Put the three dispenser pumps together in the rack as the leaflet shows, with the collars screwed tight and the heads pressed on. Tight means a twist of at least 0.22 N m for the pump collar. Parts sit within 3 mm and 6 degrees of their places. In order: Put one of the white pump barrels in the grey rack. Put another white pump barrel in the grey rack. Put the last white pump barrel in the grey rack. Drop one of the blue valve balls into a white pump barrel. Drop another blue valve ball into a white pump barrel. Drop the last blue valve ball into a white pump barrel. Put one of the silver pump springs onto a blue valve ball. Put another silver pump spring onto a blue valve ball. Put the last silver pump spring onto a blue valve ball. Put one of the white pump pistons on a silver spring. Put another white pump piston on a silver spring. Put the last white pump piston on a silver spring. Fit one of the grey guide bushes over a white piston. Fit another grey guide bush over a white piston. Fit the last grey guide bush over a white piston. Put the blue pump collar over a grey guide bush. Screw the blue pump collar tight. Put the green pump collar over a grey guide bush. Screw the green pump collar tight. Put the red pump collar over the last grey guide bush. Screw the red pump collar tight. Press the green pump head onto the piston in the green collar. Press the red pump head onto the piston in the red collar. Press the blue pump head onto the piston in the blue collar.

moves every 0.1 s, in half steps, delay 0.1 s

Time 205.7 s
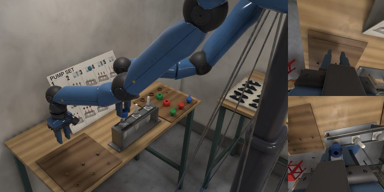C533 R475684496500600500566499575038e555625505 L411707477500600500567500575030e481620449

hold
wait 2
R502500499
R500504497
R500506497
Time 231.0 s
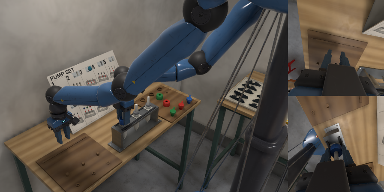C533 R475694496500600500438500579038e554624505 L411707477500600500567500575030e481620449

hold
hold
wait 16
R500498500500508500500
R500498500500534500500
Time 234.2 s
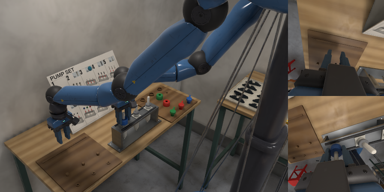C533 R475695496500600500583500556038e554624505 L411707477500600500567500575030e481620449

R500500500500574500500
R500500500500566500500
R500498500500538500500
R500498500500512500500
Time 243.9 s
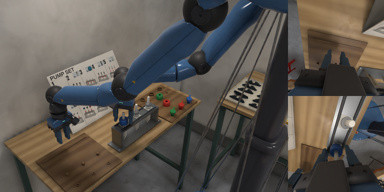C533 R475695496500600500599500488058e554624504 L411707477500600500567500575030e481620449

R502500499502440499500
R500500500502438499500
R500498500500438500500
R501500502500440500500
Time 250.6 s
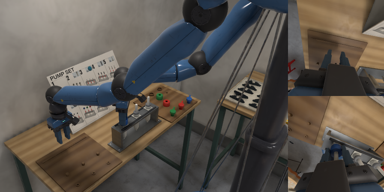C533 R475695496499600501526499597038e554625504 L411707477500600500567500575030e481620449

R502500499500578500500
R500500500500578500500
R500500500498578501500
R500500500498578501500
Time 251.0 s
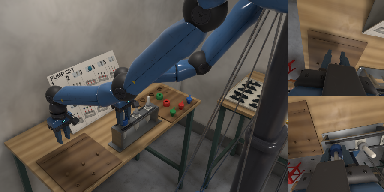C533 R475695496500600501576499565038e554624504 L411707477500600500567500575030e481620449

R500500500500578500500
R500500500500578500500
R500500500500578500500
R500500500498580501500
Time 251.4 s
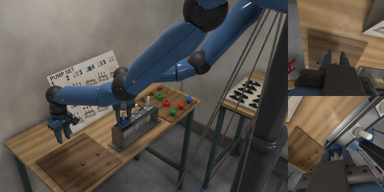C533 R475695496501600501599499511038e553624504 L411707477500600500567500575030e481620449

R500500500500578503500
R500498500501578502500
R500498500500578500500
R500500500500578500500
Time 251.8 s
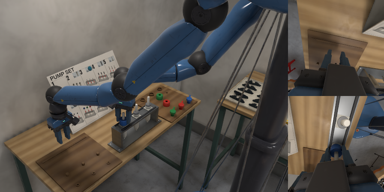C533 R475695496501600501588500453038e554624504 L411707477500600500567500575030e481620449

R500500500500572500500
R500500500501542502500
hold
R500498500500502500500
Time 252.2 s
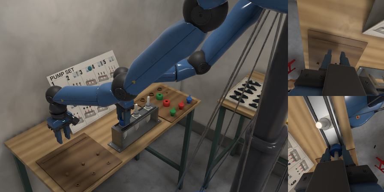C533 R475695496500600500562500422038e554624504 L411707477500600500567500575030e481620449

hold
R500500500500500500520
hold
hold
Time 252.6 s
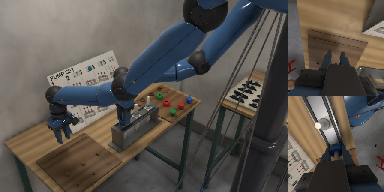C533 R475695496501600500562500421038e554624504 L411707477500600500567500575030e481620449

hold
hold
hold
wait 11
R500500500500494500500
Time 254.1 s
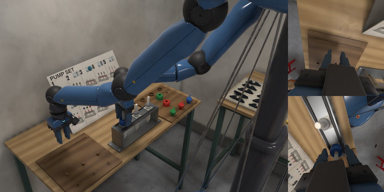C533 R475695496501600500562500421058e554624504 L411707477500600500567500575030e481620449

R500500500500472500500
R500498500500450500500
R500498500500440500500
R500500500500438500500
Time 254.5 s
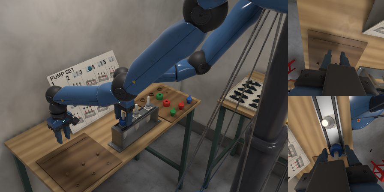C533 R475695496500600500580500440058e554624504 L411707477500600500567500575030e481620449

R500500500500440500500
R502500499500440500500
R502500499500440500500
R500498500500440500500
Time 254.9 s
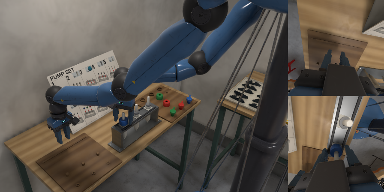C533 R475695496500600501599500483058e554624504 L411707477500600500567500575030e481620449

R500498500500440500500
R500500500500440500500
R500500500502440499500
R500500500502440499500
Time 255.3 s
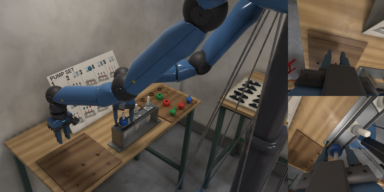C533 R475695496500600501596500529058e554624504 L411707477500600500567500575030e481620449

R502500499500438500500
R503500500500438500500
R501498502500440500500
R500498500500440500500
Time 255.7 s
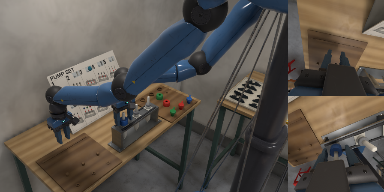C533 R475695496500600501572499569058e554625504 L411707477500600500567500575030e481620449

R500500500500440500500
R500500500499440498500
R500500500500440497500
R500500500502440499500
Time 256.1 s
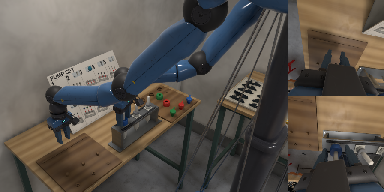C533 R475695496500600501534499594058e554624504 L411707477500600500567500575030e481620449

R500498500500440500500
R500498500500440500500
R500500500500440500500
R502500499500440500500
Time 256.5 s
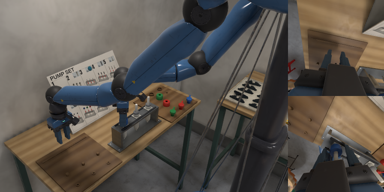C533 R475695496500600501488499599058e554624504 L411707477500600500567500575030e481620449

R500498500500440500500
R500500500500440500500
R500500500500444500500
R502500499500468500500
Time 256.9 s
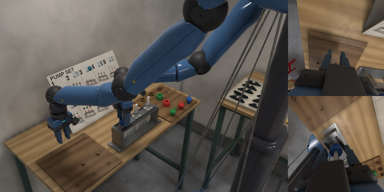C533 R475695496499600501445499584058e554624505 L411707477500600500567500575030e481620449

R502498499500490500500
hold
hold
R500500500
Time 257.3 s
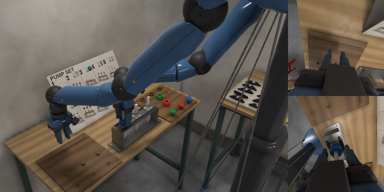C533 R475695496499600501438499578058e554625505 L411707477500600500567500575030e481620449

hold
hold
R500500500500500500496
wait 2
R500498500500500500496
hold
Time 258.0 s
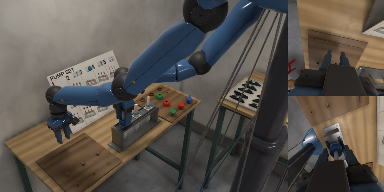C533 R475695496499600501438499578051e554624504 L411707477500600500567500575030e481620449

R500500500500500500496
hold
R502498499500500500496
hold
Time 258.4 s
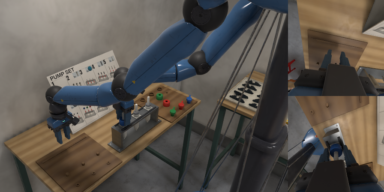C533 R475695496499600501438499578043e554624504 L411707477500600500567500575030e481620449

R501500502500500500496
hold
R500500500500500500496
hold
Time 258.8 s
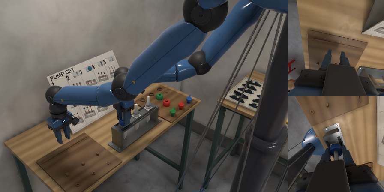C533 R475695496499600501438499578038e554624505 L411707477500600500567500575030e481620449

hold
hold
R500500500500500500496
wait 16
R500500500500508500500
R500500500500536500500
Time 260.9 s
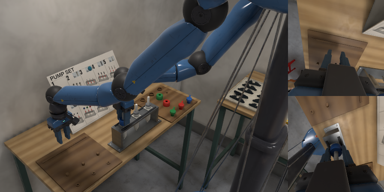C533 R475695496500600501440499580038e554624505 L411707477500600500567500575030e481620449

R500500500500566500500
R500500500500578500500
R500500500501578502500
R500500500501578502500
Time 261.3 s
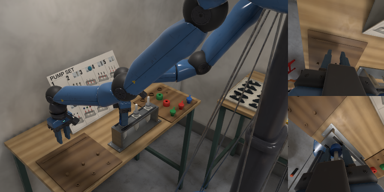C533 R475695496500600501489499599038e554624504 L411707477500600500567500575030e481620449

R500500500498578501500
R500500500498578501500
R500500500500578500500
R498500501500578500500
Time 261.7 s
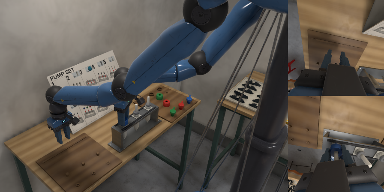C533 R475695496500600501547499588038e554624504 L411707477500600500567500575030e481620449

R500500500501578502500
R500500500501578502500
R500500500500578500500
R498500501500578500500
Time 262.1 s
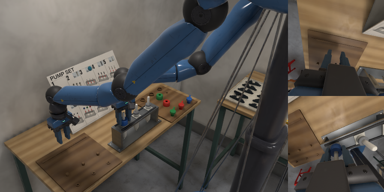C533 R475695496501600501589499546038e554624504 L411707477500600500567500575030e481620449

R500500500501578502500
R500500500501578502500
R500500500500578503500
R498500501498578501500
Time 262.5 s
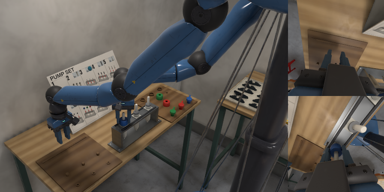C533 R475695496500600501599500488038e554624504 L411707477500600500567500575030e481620449

R498500501500578500500
R500500500500578500500
R500500500501578502500
R500500500501572502500
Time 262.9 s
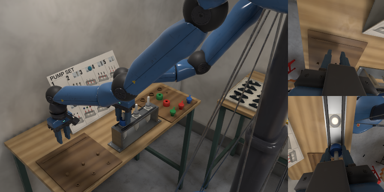C533 R475695496500600500576500435038e553624504 L411707477500600500567500575030e481620449

R500500500500542500500
hold
hold
R500500500500500500520
hold
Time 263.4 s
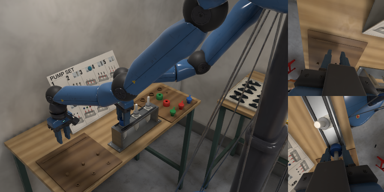C533 R475695496501600500562500422038e553624504 L411707477500600500567500575030e481620449

hold
hold
hold
hold
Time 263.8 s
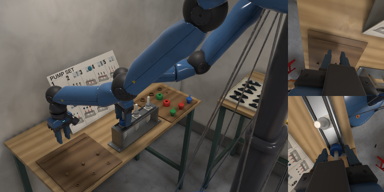C533 R475696496501600500562500422058e553624504 L411707477500600500567500575030e481620449

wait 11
R500498500500494500500
R500498500500472500500
R500500500500450500500
R502500499500440500500
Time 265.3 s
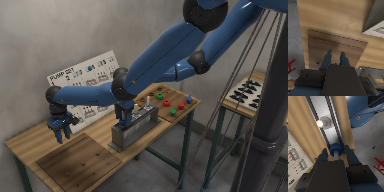C533 R475695496501600500573500432058e553624504 L411707477500600500567500575030e481620449

R503500500500440500500
R501500502500440500500
R500498500500440500500
R500498500500440500500
